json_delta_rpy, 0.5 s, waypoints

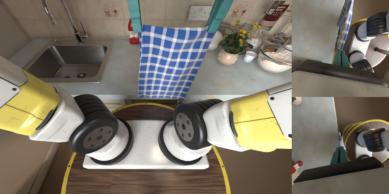R 302 -187 1254, 3 6 -100, -100 -9 -3, 5. L 288 24 1259, -1 -11 -99, -100 0 1, 3. Head 0 52. Camera -63 0 1394, 61 0 -79, 0 -100 0

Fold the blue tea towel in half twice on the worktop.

{"right": {"position": {"x": -14.8, "y": -0.7, "z": -0.6}, "rotation": {"roll": 0.5, "pitch": 0.6, "yaw": -5.0}, "grip": 0.02}, "left": {"position": {"x": -0.1, "y": -0.3, "z": -0.2}, "rotation": {"roll": -0.1, "pitch": -0.2, "yaw": -0.1}, "grip": 0.01}, "head": {"pan": 0.0, "tilt": -0.7}}
